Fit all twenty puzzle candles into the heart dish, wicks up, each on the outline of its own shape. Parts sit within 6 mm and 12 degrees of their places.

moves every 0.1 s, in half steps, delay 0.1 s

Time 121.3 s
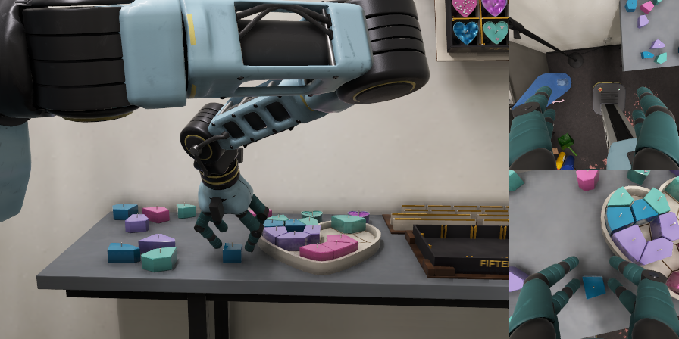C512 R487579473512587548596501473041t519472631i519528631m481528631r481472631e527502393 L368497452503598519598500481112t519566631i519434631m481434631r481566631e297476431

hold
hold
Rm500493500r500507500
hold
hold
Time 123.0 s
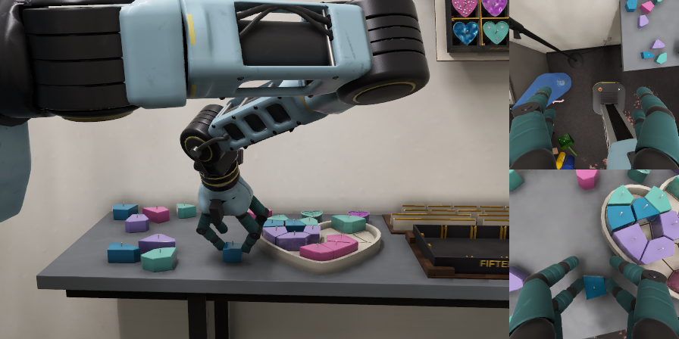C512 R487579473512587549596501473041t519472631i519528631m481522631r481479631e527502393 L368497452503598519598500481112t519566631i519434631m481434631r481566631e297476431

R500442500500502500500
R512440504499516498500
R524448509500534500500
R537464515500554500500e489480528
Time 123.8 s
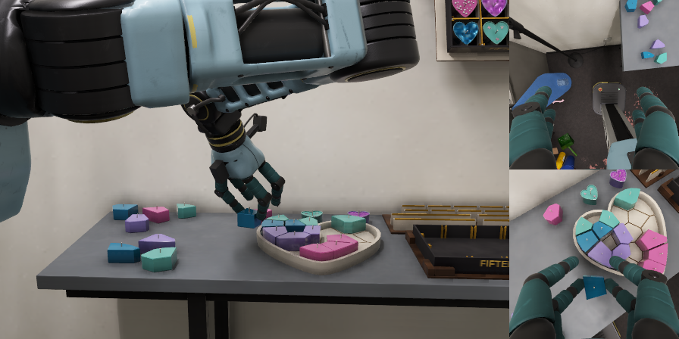C512 R496566476529587540579502439041t519472631i519529631m481522631r481479631e526497397 L368497452503598519598500481112t519566631i519434631m481434631r481566631e297476431

R560496521501590497500
R559500520501590497500
R558502518501590497500e460504560
R555504517502586499500e456506562
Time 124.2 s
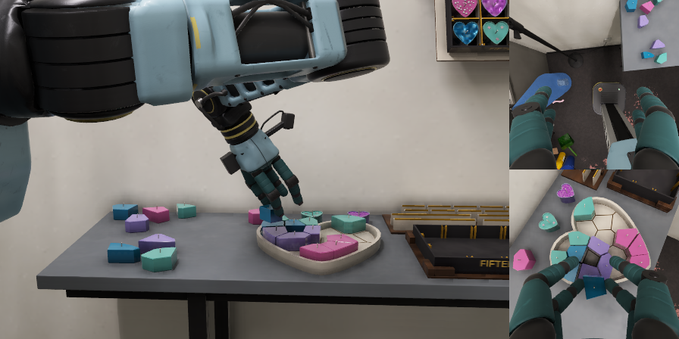C512 R508565481547587516532501405041t519472631i519529631m481522631r481479631e520498406 L368497452503598519598500481112t519566631i519434631m481434631r481566631e297476431

R550506516501580497500
R541510512501566497500
R529514508502548499500
R514512503502528499500
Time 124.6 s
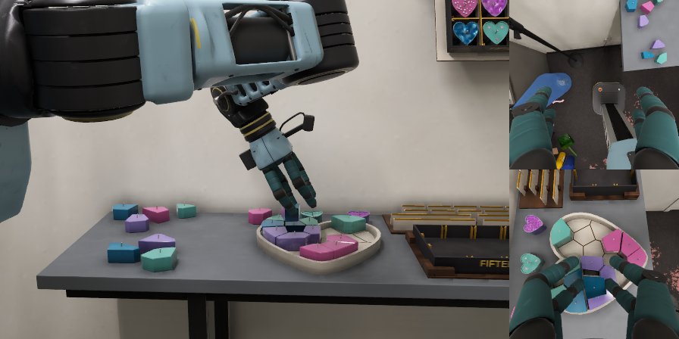C512 R516567484550587494488501401041t519472631i519529631m481522631r481479631e514499415 L368497452503598519598500481112t519566631i519434631m481434631r481566631e297476431

hold
R502502499
R501500497
hold
hold
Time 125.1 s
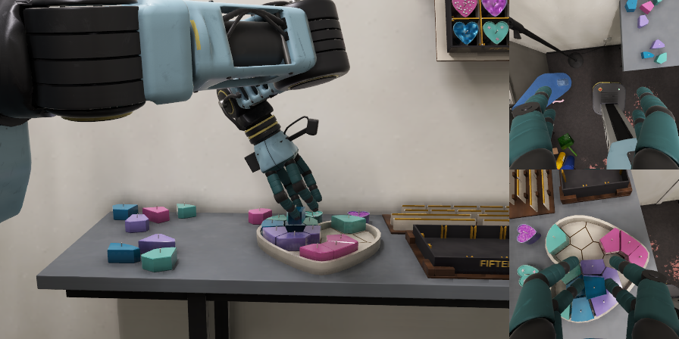C512 R517568484549586490479501402041t519472631i519529631m481522631r481479631e511500418 L368497452503598519598500481112t519566631i519434631m481434631r481566631e297476431

R500504500500492500500
R501510502500488500500
R501512502500488500500
R500510500
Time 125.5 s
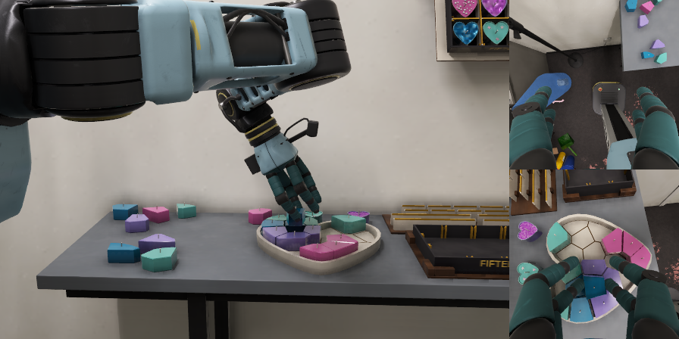C512 R517569484550586492482501402041t519472631i519529631m481522631r481479631e512501417 L368497452503598519598500481112t519566631i519434631m481434631r481566631e297476431

R500510500
R499514498
R499516498
R498516497500502500500
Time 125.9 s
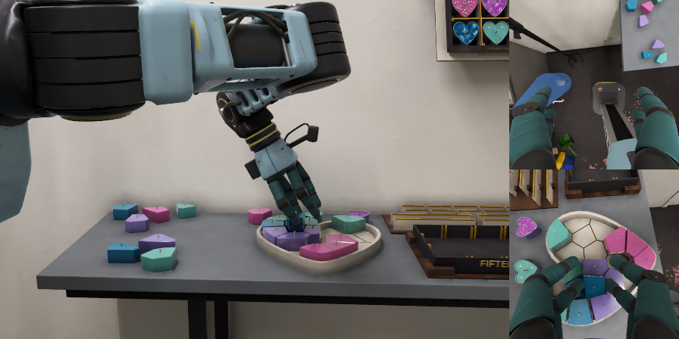C512 R518572485550586493485501401041t519472631i519529631m481522631r481479631e512501417 L368497452503598519598500481112t519566631i519434631m481434631r481566631e297476431

R498512497
hold
hold
hold
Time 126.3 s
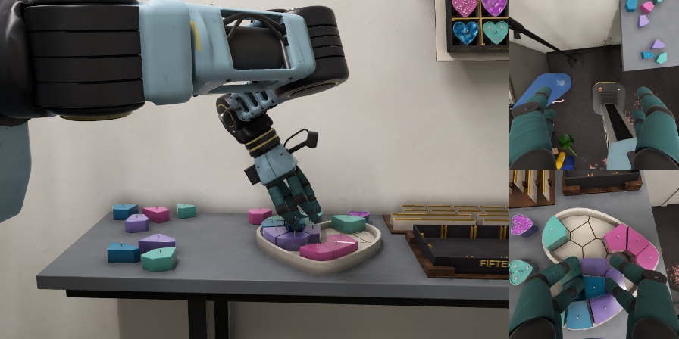C512 R517574485550586493484501401041t519472631i519529631m481522631r481479631e511503418 L368497452503598519598500481112t519566631i519434631m481434631r481566631e297476431

hold
Rm500507500r500491500
Rm500511500r500490500
Rr500490499
Rm500504500r500496500
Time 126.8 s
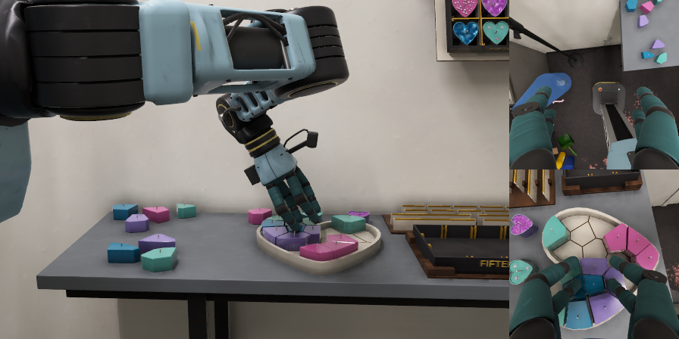C512 R517574485550586493484501401041t519472631i519529631m481528631r481472631e511503418 L368497452503598519598500481112t519566631i519434631m481434631r481566631e297476431

Rm500499500r500501500
Rm500496500r500503500
Rm500493500r500503500
Rm500495500
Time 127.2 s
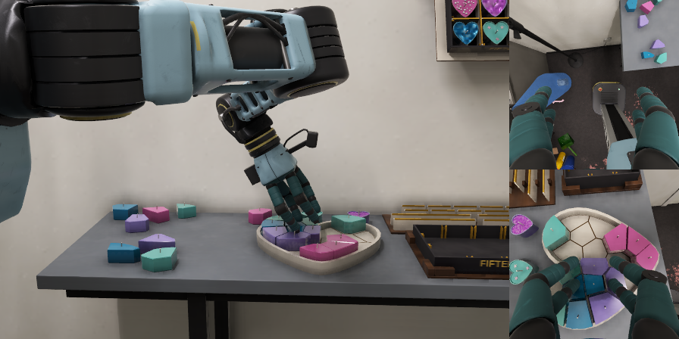C512 R517574485550586493484501401041t519472631i519529631m481528631r481471631e511503418 L368497452503598519598500481112t519566631i519434631m481434631r481566631e297476431

Rm500499500
Rm500502500
hold
Rm500502500
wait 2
R501488497
R501476497
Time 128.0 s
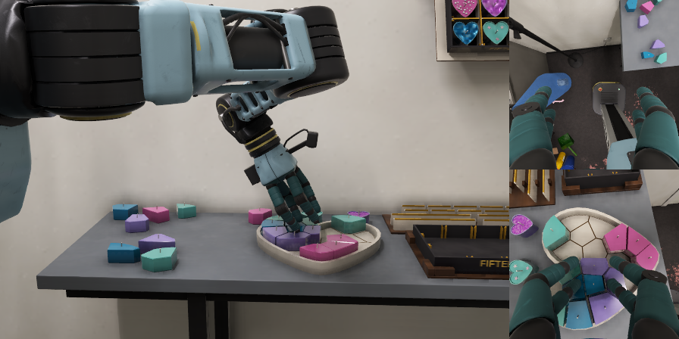C512 R517574485550586493484501401041t519472631i519529631m481527631r481472631e511503418 L368497452503598519598500481112t519566631i519434631m481434631r481566631e297476431

R502462499
R496454498
R473458498500496500500
R442470498500494500500
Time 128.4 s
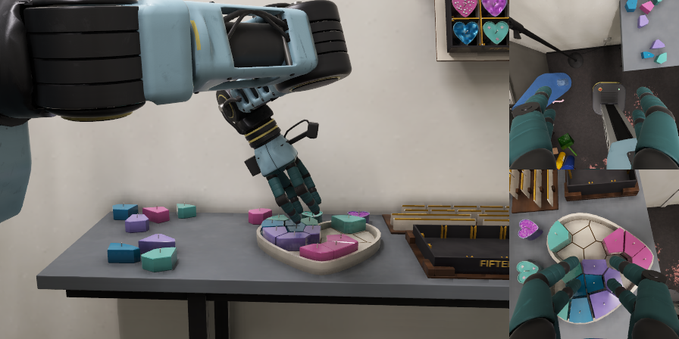C512 R518570485550586493485501401041t519472631i519529631m481527631r481472631e512501417 L368497452503598519598500481112t519566631i519434631m481434631r481566631e297476431

R405480498500490500500
R376488497500488500500
R358492494500484500500
R351496491500484500500
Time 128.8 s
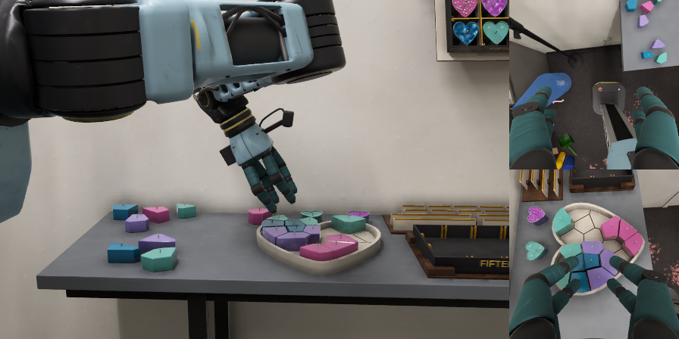C512 R504565485550586496490501401041t519472631i519529631m481527631r481472631e510499419 L368497452503598519598500481112t519566631i519434631m481434631r481566631e297476431

R351500491498484501500
R351502491498484501500e432498547
R352506493498484501500
R357512492500484500500
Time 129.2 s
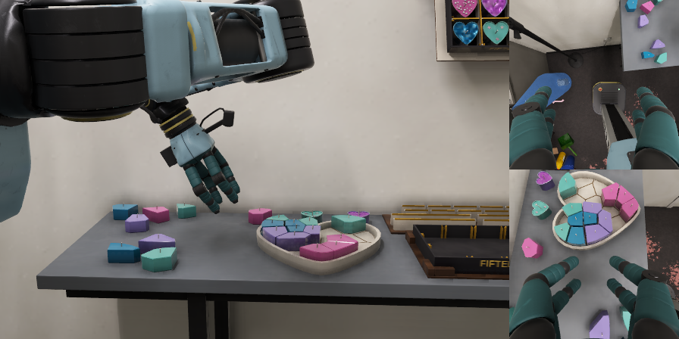C512 R479564483550586500499501400041t519472631i519529631m481527631r481472631e500499427 L368497452503598519598500481112t519566631i519434631m481434631r481566631e297476431

R384532494501488502500
R418548497501492502500
R456542497
R482524497
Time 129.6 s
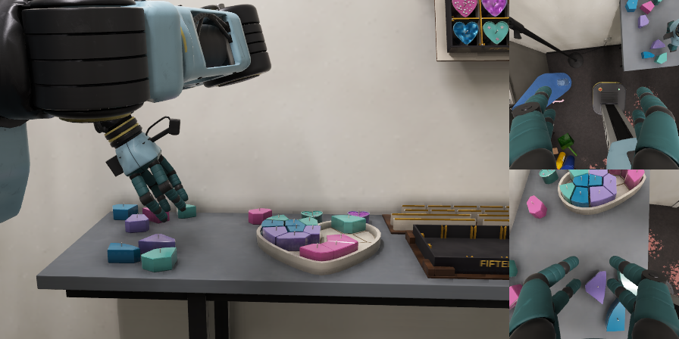C512 R458569483551586504507501400041t519472631i519529631m481527631r481472631e488501433 L367497452504598519598500481112t519566631i519434631m481434631r481566631e297477431

hold
hold
R501500497500498500500
hold
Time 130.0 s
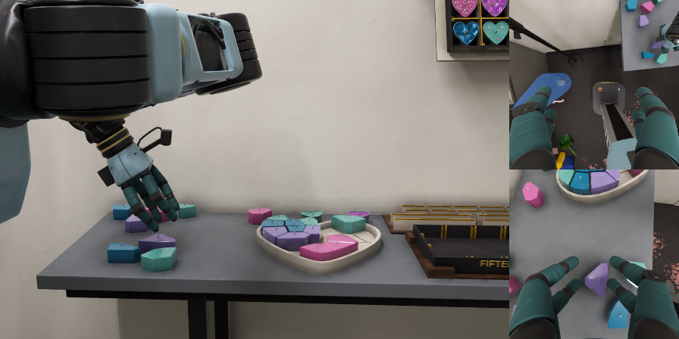C512 R455572483550586505507501400041t519472631i519529631m481527631r481472631e486503434 L368497452503598519598500480112t519566631i519434631m481434631r481566631e297477431

hold
R502504496t500495500i500504500m500506500r500495500
R504510495
R504520495i500504500r500495500
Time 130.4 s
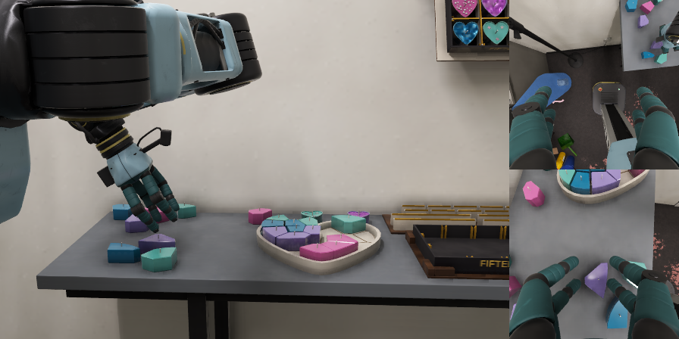C512 R455572483550586505508501400042t519471631i519529631m481528631r481472631e486503434 L368497452504598519598500481112t519566631i519434631m481434631r481566631e297477431

R502530496
R501534497
R501532497
R501522497
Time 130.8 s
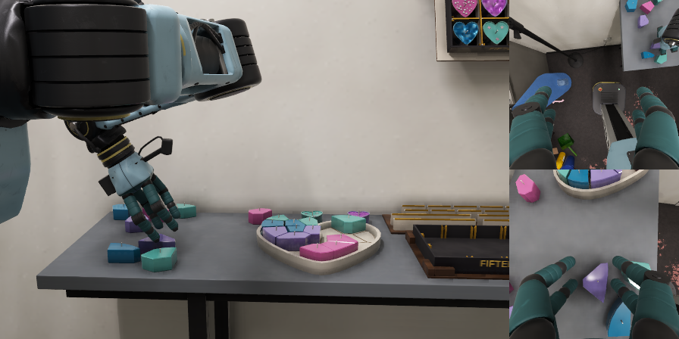C512 R456577482550586505508501400049t519467631i519533631m481532631r481467631e486505434 L368497452504598519598500481112t519566631i519434631m481434631r481566631e297477431

hold
hold
hold
hold
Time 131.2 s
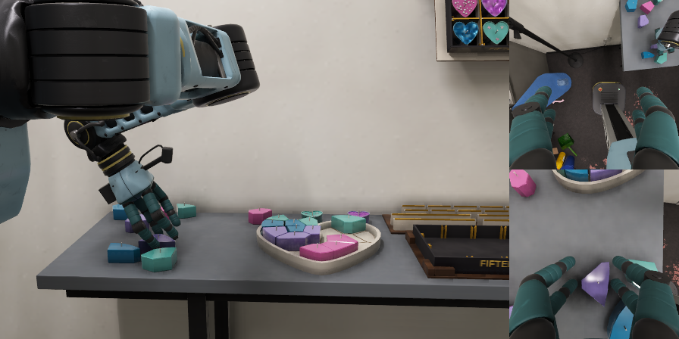C512 R455580482550586505508501400050t519467631i519533631m481532631r481467631e485507434 L368497452504598519598500481112t519566631i519434631m481434631r481566631e297477431

hold
hold
R503500498
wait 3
Rm500493500r500507500
hold
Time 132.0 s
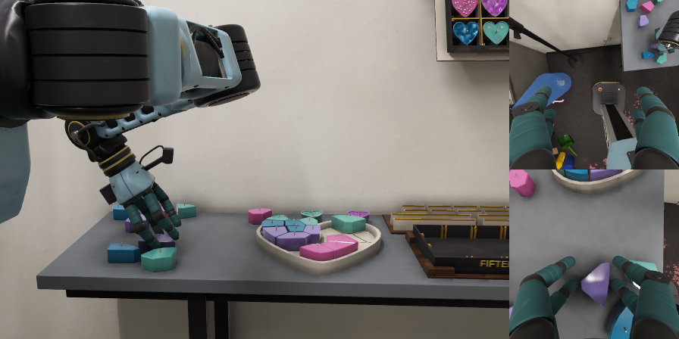C512 R456580482550586505508501400050t519467631i519533631m481532631r481467631e485507434 L368497452504598519598500481112t519566631i519434631m481434631r481566631e297477431

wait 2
Rm500497500r500504500
Rm500495500r500506500
Rm500493499r500508500
Rm500492499r500509500
Rm500491498r500510499
Rm500490498r500510498
hold
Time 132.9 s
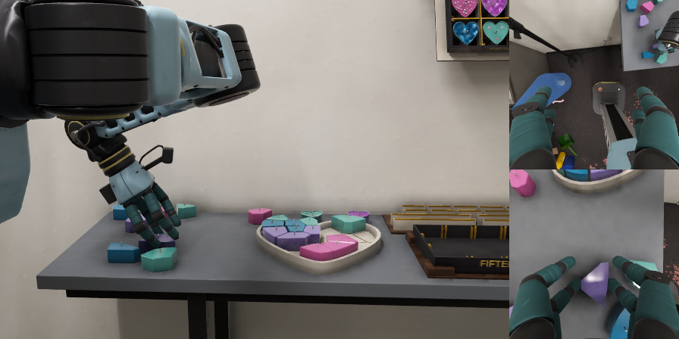C512 R456580482550586505508501400050t519467631i519533631m481527632r481474632e485507434 L368497452504598519598500481112t519566631i519434631m481434631r481566631e297477431

hold
R502486496
R502472496
R502454496
R506444499500498500500
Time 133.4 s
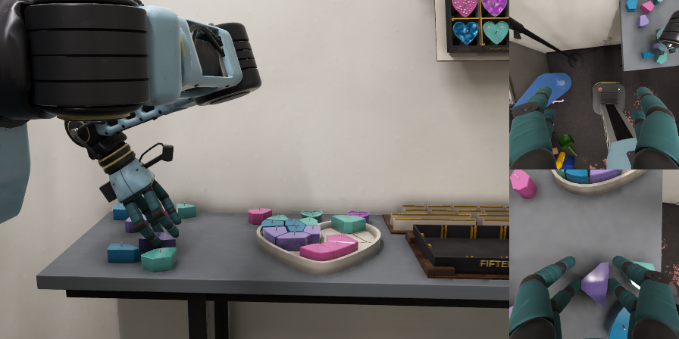C512 R456578482550586505508501400050t519467631i519533631m481527632r481474632e486506434 L368497452504598519598500481112t519566631i519434631m481434631r481566631e297477431

R528442496500490500500
R559450496500482500500
R594462496500470500500
R620474496500462500500
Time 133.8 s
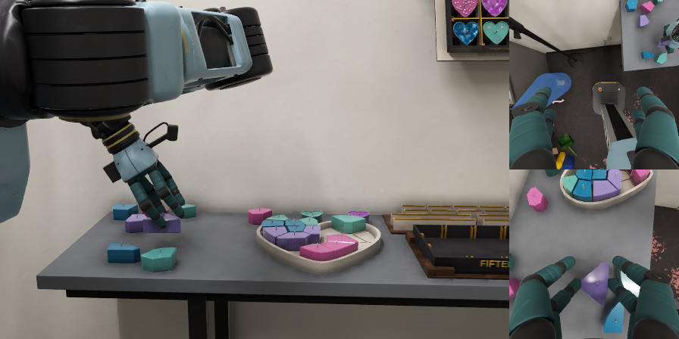C512 R460569482550586508513501401050t519467631i519533631m481527632r481474632e491501432 L367497452504598519598500480112t519566631i519434631m481434631r481566631e297477431

R637484493498454501500
R644488493498452501500
R647492491499450498500
R647494491499450498500
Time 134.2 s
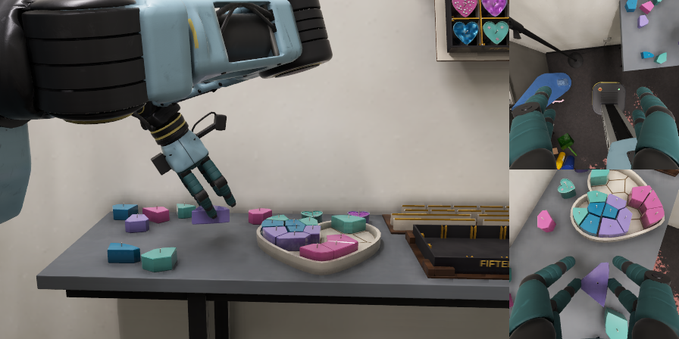C512 R481566482546587519537501407050t519467631i519533631m481527632r481474632e509497420 L368497452504598519598500480112t519566631i519434631m481434631r481566631e297477431

R646496489500448500500e578496386
R645498488500448500500
R647500491502448499500
R647502494502448499500
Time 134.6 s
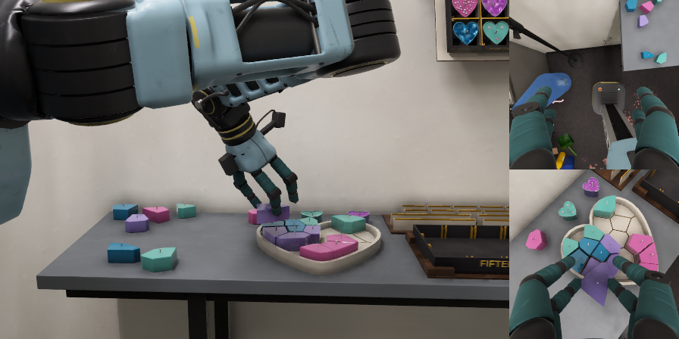C512 R506565481538587532563501423050t519467631i519533631m481527632r481474632e524496401 L368497452504598519598500480112t519566631i519434631m481434631r481566631e297477431

R646504492502450499500
R636504491502454499500
R610508491502462499500
R579512491502474499500
